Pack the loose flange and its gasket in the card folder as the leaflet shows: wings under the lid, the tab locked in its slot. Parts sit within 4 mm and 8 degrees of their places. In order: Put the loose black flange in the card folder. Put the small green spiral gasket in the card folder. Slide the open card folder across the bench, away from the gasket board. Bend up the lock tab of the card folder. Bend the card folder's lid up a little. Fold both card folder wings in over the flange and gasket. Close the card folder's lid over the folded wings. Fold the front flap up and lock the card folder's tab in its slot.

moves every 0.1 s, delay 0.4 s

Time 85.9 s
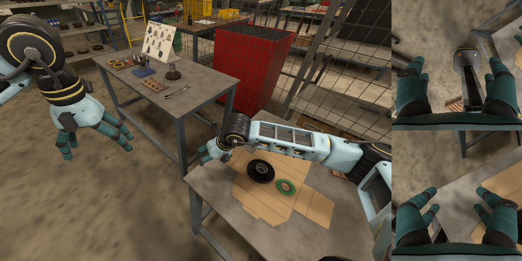C544 R514626342476592530594515532070t519457631i519543631m481543631r481457631e600575296 L443573311500600501598500518112t519566631i519434631m481434631r481566631e391552269

hold
hold
hold
hold
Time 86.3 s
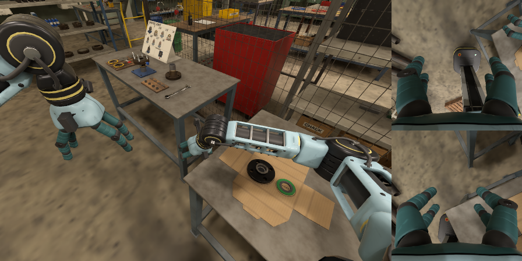C544 R499626346471589536593518531070t519457631i519543631m481543631r481457631e588578302 L443573311500600501598499518112t519566631i519434631m481434631r481566631e391552268

hold
R501500499
hold
R501500499
hold
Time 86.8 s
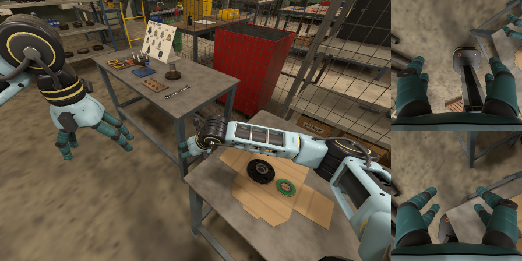C544 R499626346470588536593519531070t519457631i519543631m481543631r481457631e587579302 L443573311500600501598499518112t519566631i519434631m481434631r481566631e391552268

hold
B500500499
B500501494
B500503485
B499505475
B499507465
B499509455
B499510446
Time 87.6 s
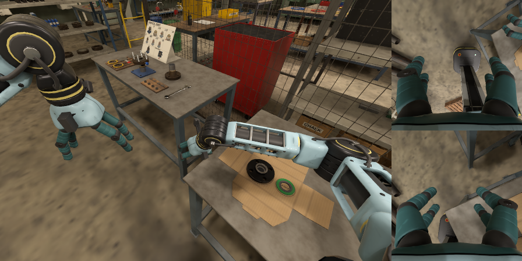C544 R499626346470588536593519531070t519457631i519543631m481543631r481457631e587579302 L443573311500600501598499518112t519566631i519434631m481434631r481566631e391552268

B499512439
B499513433
B499514427
B498515422
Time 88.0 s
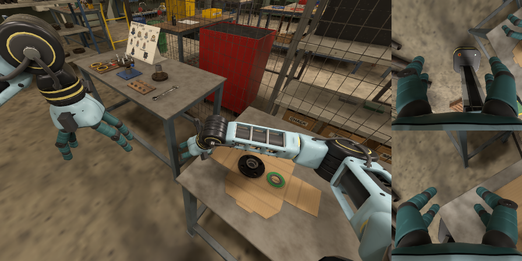C544 R499626346470588536593519531070t519457631i519543631m481543631r481457631e587579302 L443573311500600501598499518112t519566631i519434631m481434631r481566631e391552269

B498516419
B499516417
B499516417
B499516418
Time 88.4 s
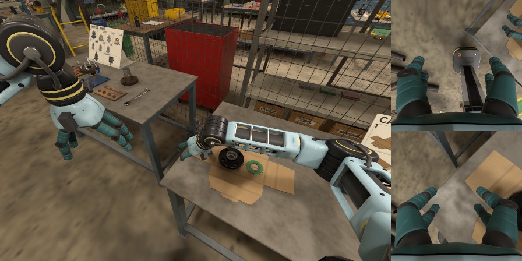C544 R499626346470588536593519531070t519457631i519543631m481543631r481457631e588579302 L443573311500600501598499518112t519566631i519434631m481434631r481566631e391552268

B499515420
B499515423
B498514428
B499513434
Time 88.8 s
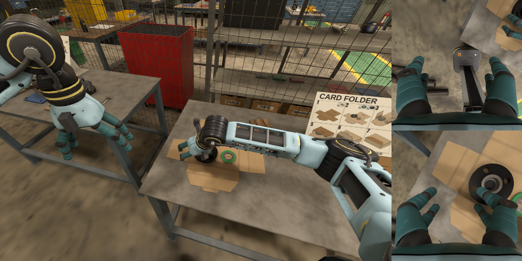C544 R499626346470588536593519531070t519457631i519543631m481543631r481457631e587579302 L443573311500600501598500518112t519566631i519434631m481434631r481566631e391552269

B499511441
B499510449
B499508458
B499506468
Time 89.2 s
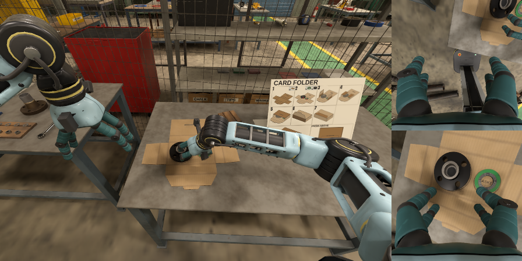C544 R499626346470588536593519531070t519457631i519543631m481543631r481457631e587579302 L443573311500600501598500518112t519566631i519434631m481434631r481566631e391552268

B499504478
B500503488
hold
hold
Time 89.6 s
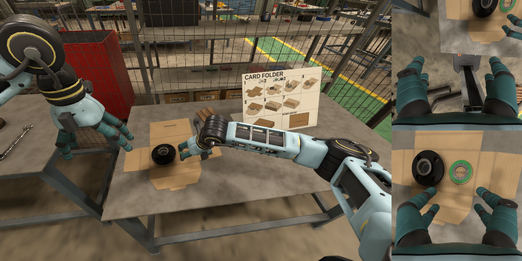C544 R499626346470588536593519531070t519457631i519543631m481543631r481457631e587579302 L443573311500600501598500518112t519566631i519434631m481434631r481566631e391552268

hold
hold
R501515500 L504523509506500499500e493500492
R501528501 L507548520512499497500e489504487
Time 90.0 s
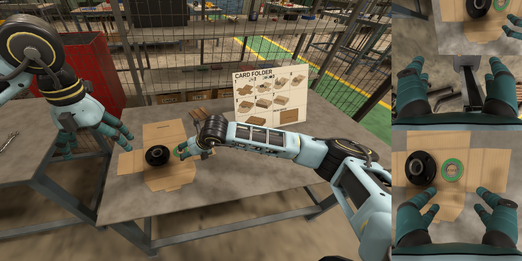C544 R499626346470588536593519531070t519457631i519543631m481543631r481457631e587579302 L443573311500600501598500518112t519566631i519434631m481434631r481566631e391552269

R500529501 L508570527517499496500e486513484
R500518500e497508498 L509578529520499495500e488526484
Re500504499 L509579529521500495500e493535486
L510578529521500495500
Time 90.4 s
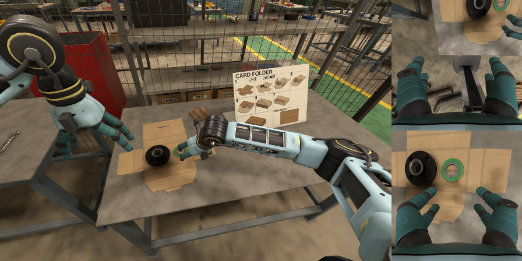C544 R499627346470588536593519531070t519457631i519543631m481543631r481457631e587579302 L443575312501600502598499518112t519566631i519434631m481434631r481566631e391552268

L510577528521500495500
L510576526521500495500
L509574522518500496500
L508568517514500497500
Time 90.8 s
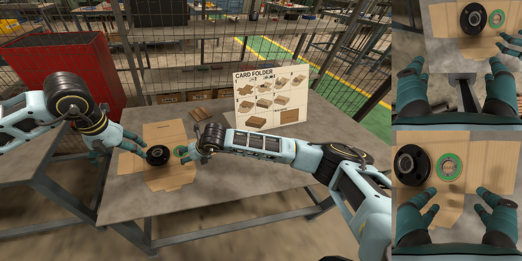C544 R499634346470588536593519531070t519457631i519543631m481543631r481457631e587582301 L446597321504598520598492519112t519566631i519434631m481434631r481566631e387558264

L505549510509500498500
hold
hold
hold
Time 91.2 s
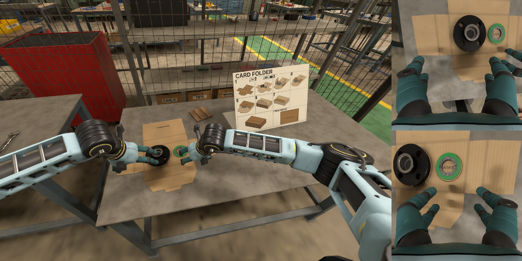C544 R499634346470588536593519531070t519457631i519543631m481543631r481457631e587582301 L449621331509592539597484517112t519566631i519434631m481434631r481566631e387569261

hold
hold
hold
hold
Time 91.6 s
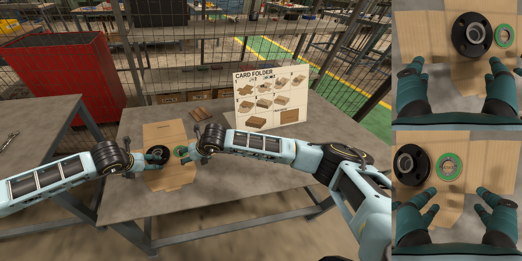C544 R499634346470588536593519531070t519457631i519543631m481543631r481457631e587582301 L450633333510588545597481515112t519566631i519434631m481434631r481566631e388575260

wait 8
Rt500497501i500504501m500504501r500497501
Rt500489502i500511502m500511502r500489502
Rt500483501i500518501m500518501r500482501
Rt500483499i500519499m500518499r500482499
Rt500488499m500513499r500487499
Ri500507499
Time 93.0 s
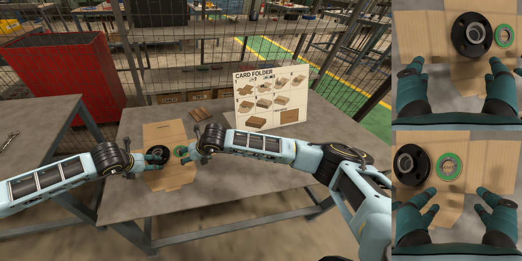C544 R499634346470588536593519531072t519456631i519543631m481544631r481456631e587582301 L450634333510588546597481515112t519566631i519434631m481434631r481566631e388575260

hold
hold
hold
hold
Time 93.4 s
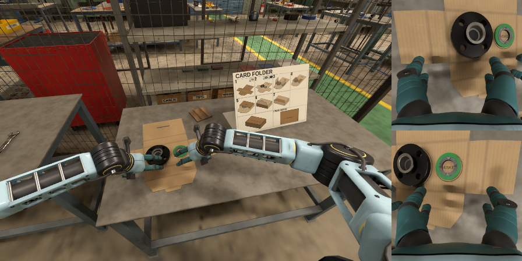C544 R499634346470588536593519531111t519436631i519563631m481563632r481437632e587582301 L450634333510588546597481515112t519566631i519434631m481434631r481566631e388575260

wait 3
L501499499
hold
hold
R500509500500499501500t500512500i500488500m500488500r500512500 L501510500t500488500i500512500m500512500r500488500
R500519501 L501521501
R499529501t500510499i500489499m500490499r500510499 L502530501t500489500i500511500m500511500r500489500
R498531501t500510499i500490499m500491499r500509499 L504532502t500489499i500510499m500510499r500489499
R494524498t500511499i500489499m500490499r500510499 L507523503t500489497i500511499m500511499r500489499
R490522496t500512493i500488492m500486495r500511496 L511521504t500489491i500511494m500514494r500489494
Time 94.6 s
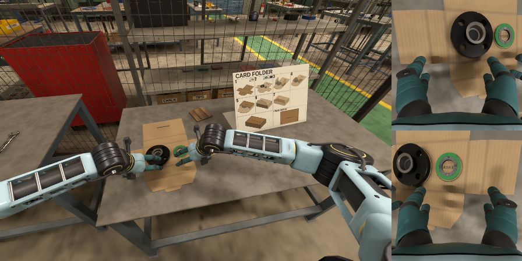C544 R499635346470588536593519532104t519441632i519560632m481560632r481439632e587582301 L451635334510588546597481515103t519559632i519440632m481440632r481560632e388575261

R485519495t500514486i500486487m500482491r500512489 L515519505t500483482i500513487m500519490r500487486
R482515494t500515484i500484484m500472487r500518483 L518515505500499495500t500486485i500516483m500528486r500484483
R483512494t500505498i500495500m500481500r500507499 L517513504t500496500i500511498m500523498r500490498
R490508496t500507498i500486495m500478493r500516494 L510508502t500491497i500520491m500526490r500480492
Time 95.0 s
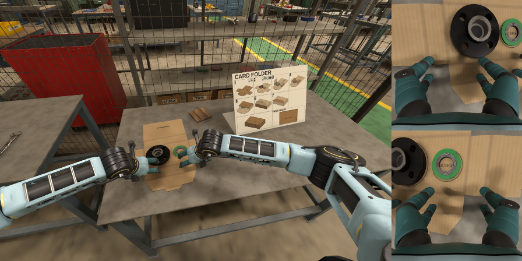C544 R498641349471588538593516534077t519454630i519547630m481556628r481452631e584584303 L451641337508588547598484515075t519544629i519453631m481444628r481546631e390579265

R500504488499502505500t501514494i500476488m500474489r500524488 L509503491502500496500t500483491i500527485m500527486r500473485
R506504478500502504500t501519488i500470480m500469483r500530480 L513503481501501497500t500482488i500524483m500527485r500475483
R509502467500503504500t500512492i500481487m500472485r500519487 L519501472501502497500t500507500i500489499m500500498r500511499
R509501461t500489501i500517503m500499497r500483502 L522500468501502497500m500498498e497502494
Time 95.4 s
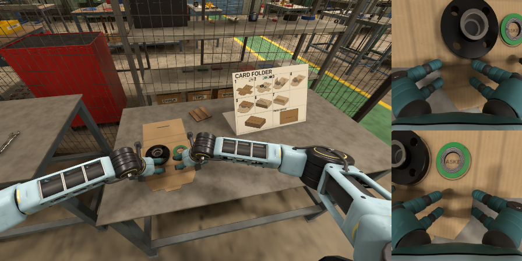C544 R494643346472589536593516533049t518468619i519533620m481534618r481467622e580586303 L455643336508589545598484515045t519531618i519469620m481469617r481531619e394580266

R508500460500503503500m500501497 L521501466501502497500
R509500461499503502500m500502496 L519503466
R511500463499503501500t500496501m500498496 L518502466500502498500m500504496
R511501463499503501500m500497496 L519502466500502498500m500504496
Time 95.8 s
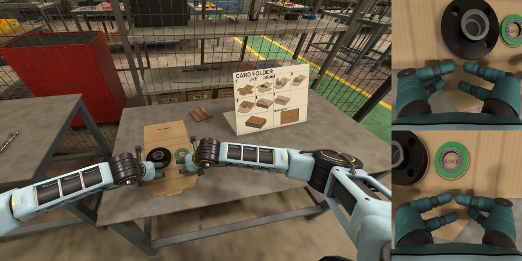C544 R497644340471589537593517531004t519486609i519505605m481526615r481494606e585586300 L458643331509589546598483514020t519521611i519485609m481469615r481515609e393581263

R512500463499503501500r500499500 L520502466500502498500
R511500464499503502500m500496495 L520502467m500505495
R508500473 L515502475500501498500
R506500484 L508501485m500505494
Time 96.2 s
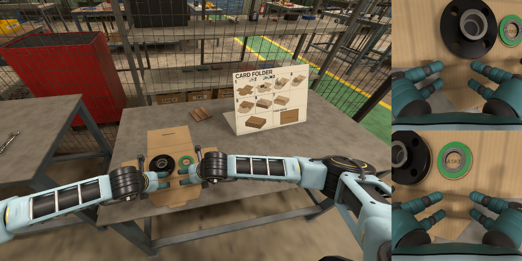C544 R501644329472588538594518529041t519471613i519528612m481531615r481472613e590587296 L462644321511588546598482511040t519529613i519472613m481469615r481528613e392581261

R507500494m500495494 L498501492m500506494
R510498500499502500500m500495494 L491498496
R510489499495506496500m500495494 L489487495499499499500m500505495
R508481495491512493500 L491477495498499500500m500502497
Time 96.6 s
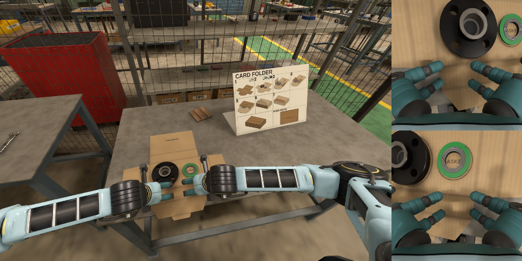C544 R505644320472588538595519527041t519471613i519528613m481531615r481471613e595588293 L466644312512588545598482509041t519529613i519472613m481469615r481528613e391583260

R502481490488522496500m500502502 L496477494494499501500m500498502
R497487486488530502500m500504504 L500484494490498502500m500496504
R493493482489537507500 L504491494488498503500
R491497480490539509500 L506495493486498503500
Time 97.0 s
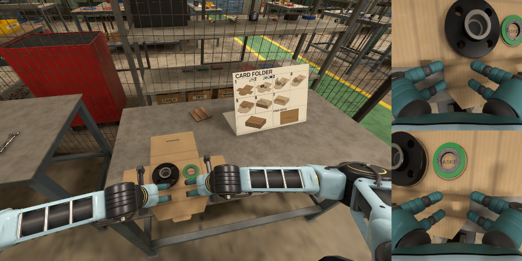C544 R507642319474590536596518523041t519471613i519528613m481525609r481471613e597587291 L464642311513588545598481509041t519529613i519472613m481475609r481528613e389582258

R490498478490541510500m500501501 L505496491486498503500
R488499477492541511500 L503496490486498503500
R485500475494541511500e479522495 L500495489487499504500
R482500473498541511500e475519498 L497495489487499505500
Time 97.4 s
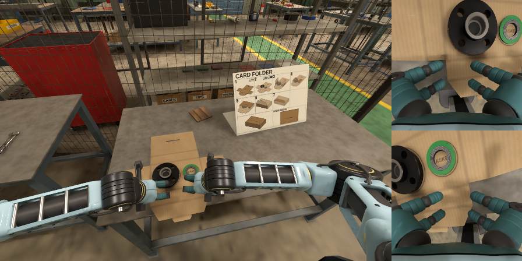C544 R507638315483594531597521490041t519471613i519528613m481528612r481471613e593589294 L464637309511593536598484512041t519529613i519472613m481472612r481528613e389579259

R480500471500541511500e471513505 L494494487487499506500
R479500470501542511500e466506510 L492494486487499506500e504493509
R479501470501542511500e462502514 L491495486488499506500
R479502471502541511500e459499514 L491497487488499506500
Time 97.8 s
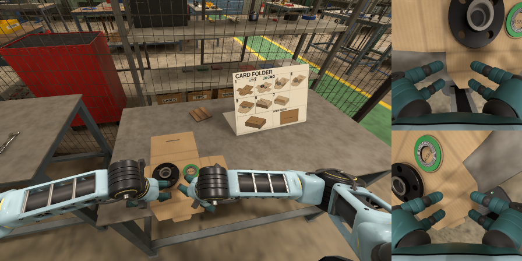C544 R502638308486594530580529448041t519471613i519528613m481528613r481471613e587595292 L464636306506597522598490516041t519529613i519472613m481471613r481528613e392579264

R480505475507535512500e460497513 L491503488490500505500
R481508480511527511500e462496511 L492508490492500504500
R487507487510517508500e472496507 L494509492495500503500
R493505493
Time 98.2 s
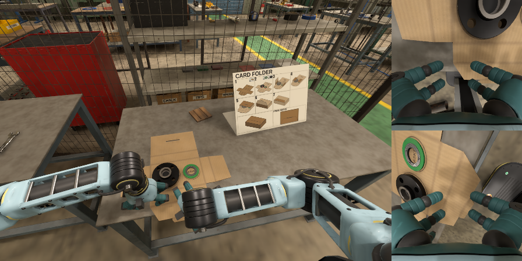C544 R495638299490592537546537419041t519471613i519528613m481528613r481471613e577598294 L462634301500600509598498518041t519529613i519472613m481471613r481528613e394577266

R497502496503503502500
hold
R501500499
hold
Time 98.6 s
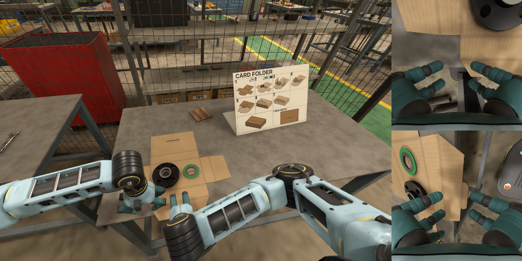C544 R490640294492587548517549414041t519471613i519528613m481528613r481471613e566598298 L460636299496600501598504518041t519529613i519472613m481471613r481528613e394577267

hold
hold
Lt500511511i500486515m500486515r500514515
Lt500524518i500473518m500473518r500527518
Lt500524514m500477514
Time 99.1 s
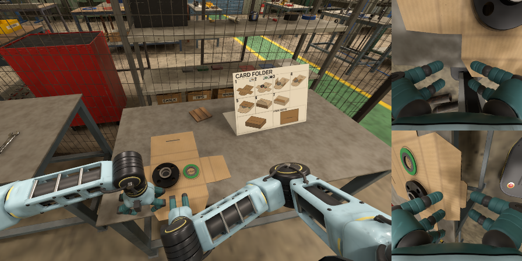C544 R490641293492586550515550415041t519471613i519528613m481528613r481471613e564598298 L459636298495600500598504518041t519529613i519472613m481471613r481528613e394577267

Li500483506m500484506r500517506
Lt500508502m500492502
hold
hold
hold
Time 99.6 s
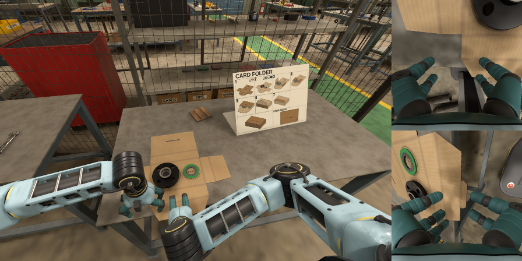C544 R490641293492586550515550415041t519471613i519528613m481528613r481471613e564598298 L459636298495600500598504518084t519550630i519450629m481450629r481550630e394577267

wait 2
R500509499e499497503 L501508499t500508500i500492500m500492500r500508500
R500517499e498493506 L500516499
R499522501e496490508 L501522499
R499521504499500500500e496486510 L501522498
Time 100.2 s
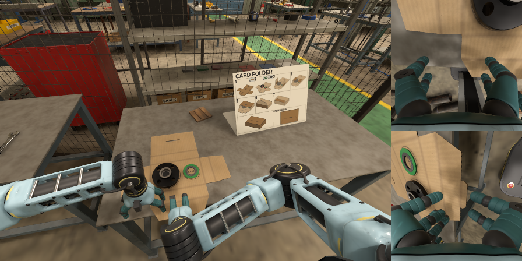C544 R490641293492586550515550415041t519471613i519528613m481528613r481471613e564598298 L459636298495600500598504518100t519558631i519442631m481442631r481558631e394577267

R498515512e496482513 L501516498
R498508517e497478515 L500509498500500500500
R499499516e498478514 Lt500499500
R500491511e498480512
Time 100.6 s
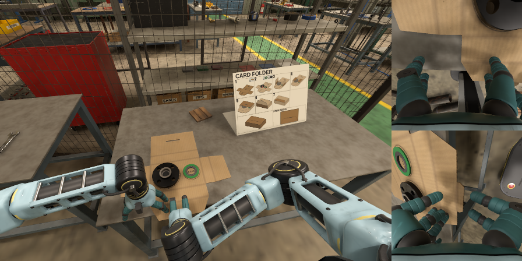C544 R489645293492586550515551415041t519471613i519528613m481528613r481471613e563596299 L459641298495600500598505518112t519566631i519434631m481434631r481566631e395579267

R501487506e497482510 L501506499t500498500
R500485506e497483509
R500486508e499486507 Lt500497501
R499488510e500489505 Lr500498501
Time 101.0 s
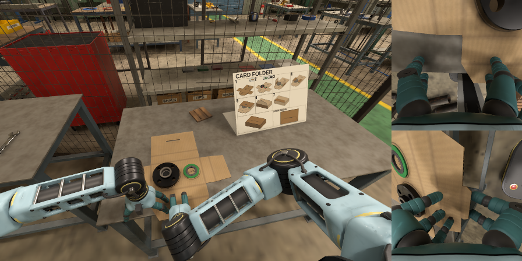C544 R489648298492587549515550415041t519471613i519529613m481529613r481471613e562590304 L459643299498600501598502518112t519568631i519434631m481434631r481567631e394580266

R498492511i500497498 Lr500497501
R497495513m500497498
R497498513i500497497m500496497 Lt500497501r500496501
R497500513i500496497 Lr500496502
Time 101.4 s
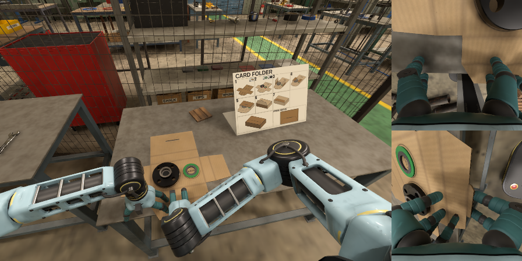C544 R489644300492587549516550415044t519471613i519531614m481531615r481471613e561585307 L459642299499600501598501518112t519567630i519434631m481434631r481568630e394579266

Rm500495496 Lt499496502r500496502
Ri500497497 Lr500495502
hold
Rm500495496
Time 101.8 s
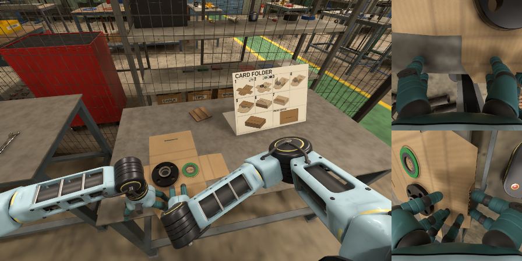C544 R488643303492587549516549414043t519471613i519530614m481531615r481471613e561583308 L459643299498600501598501519112t519567630i519434631m481434631r481568630e394580266

Lt498496502r500494503
Ri500497498m500495496
Lt497496502
Rm500495495 Lt497496501
Lr500493502
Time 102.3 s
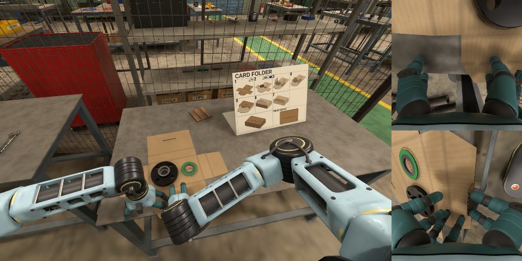C544 R488644304492587548516549414042t519471613i519529613m481530614r481471613e562583308 L459643300498600502598501520112t520567631i519434631m481434631r481568630e394580266

R499498502501498501500m500494495
R501497499501496501500
R502494498501496501500
R503492498501497500500 Lr500492503
R503492499i500499499
R502495499
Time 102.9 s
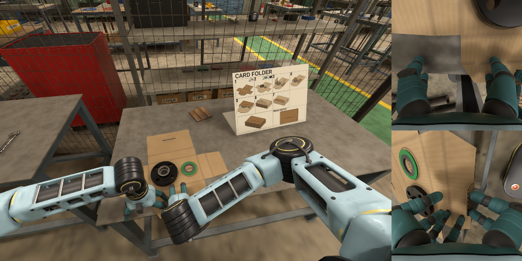C544 R488644304492587548517549414041t519471613i519528613m481529613r481471613e562583308 L459642300498600502598501520112t519566631i519434631m481434631r481567631e394580266

Rm500499500
Ri500501501m500500501
Lr500491504
Ri500502501m500501501
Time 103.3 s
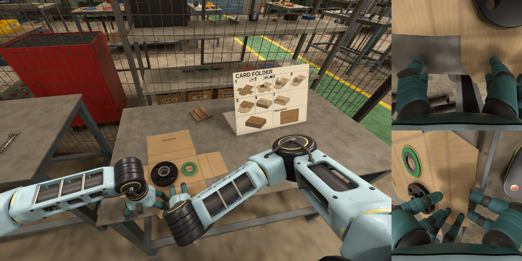C544 R489642303489587549520550416040t519471613i519527611m481525610r481471613e564582308 L459643299499600502598501520112t518566631i519434631m481434631r481567630e394580265

Ri500501501m500501502
Rm500501502
Rm500501502
Lr500490503
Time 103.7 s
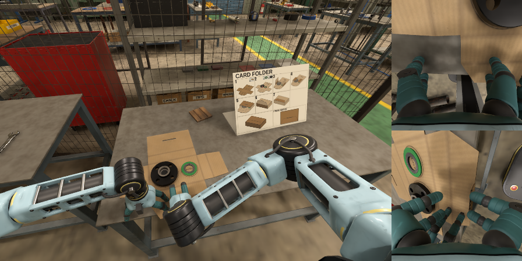C544 R489641302489587549520550416041t519471613i519528612m481526610r481471613e564581308 L459642299498600502598501520112t518566631i519434631m481434631r481567631e394580265

Rm500501502
Ri500501501
R499501501m500502502
R499503503
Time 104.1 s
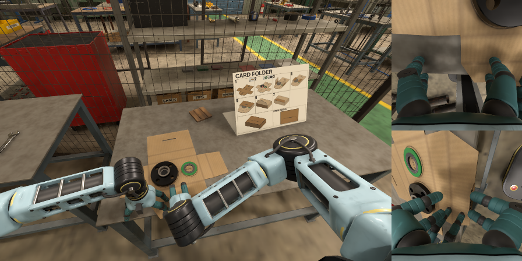C544 R489641302489587549520550416041t519471613i519528612m481527612r481471613e564581308 L459642299499600502598501520112t518566631i519434631m481434631r481567631e394580265

R498504505 Lr500490504
R497505506 Lt499497502
R497506507m500503502
R498507507m500503502
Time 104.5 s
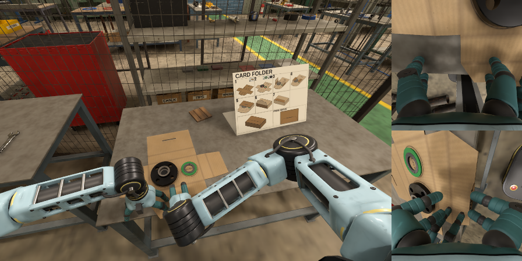C544 R489641302489587548520550416042t519471613i519529613m481527612r481471613e564581308 L459642299499600502598501520112t518566631i519434631m481434631r481567631e394580265

R499506506 Lr500489503
R499506505501500500500
Lt499497501
hold
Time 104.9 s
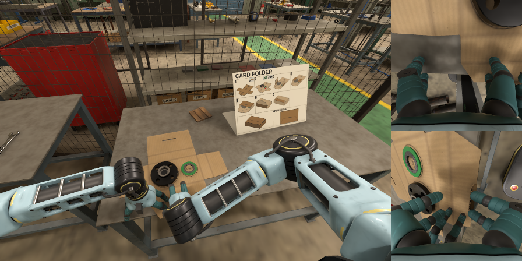C544 R488642304489587548520549415042t519471613i519529613m481528613r481471613e564582308 L459642299499600502598501520112t518566632i519434631m481434631r481567631e394580266

Rm500503502
Lt499497500
hold
hold
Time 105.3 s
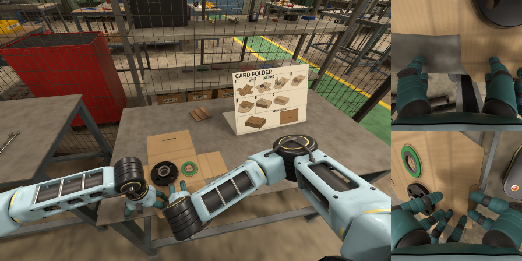C544 R488643305489587548520549415041t519471613i519528613m481528613r481471613e564582308 L459642299499600502598501520112t519566632i519434631m481434631r481566631e394580266

hold
Rm500503502 Lt499498501r500490504
R500499501
R501492500
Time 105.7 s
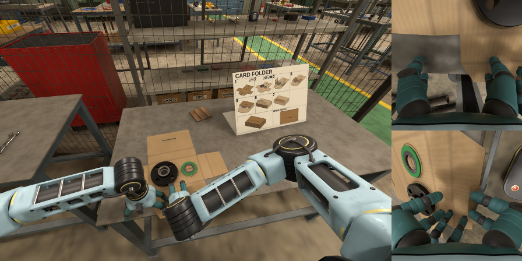C544 R488643305489587548521549416041t519471613i519528613m481528613r481471613e564582308 L459642299499600502598501520112t519565631i519434631m481434631r481566631e394580266

R504483502 L500500497498501504500
R512472507 L501484501498498504500
R518467515501497499500 L500471507500495503500
R519472526503485494500m500500499 L498467518505496501500
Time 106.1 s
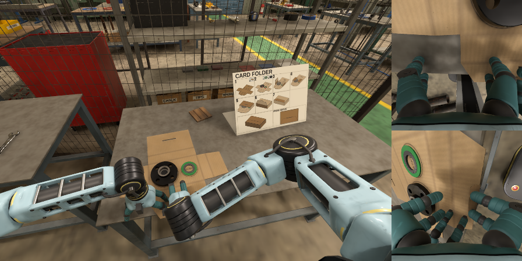C544 R488643305489587548521549416042t519471613i519529613m481529613r481471613e564582308 L459642299499600501598501520112t519566631i519434631m481434631r481566631e394580266

R517482536505472490500m500498499 L496473528509498499500t500501500r500504499
R514490543506463486500e532462502 L494484536512500498500t501502500r500508497
R512494546507459485500m500499499 L492491540514501497500
R512495548507457485500i500499499 L491494541515502496500r500505498
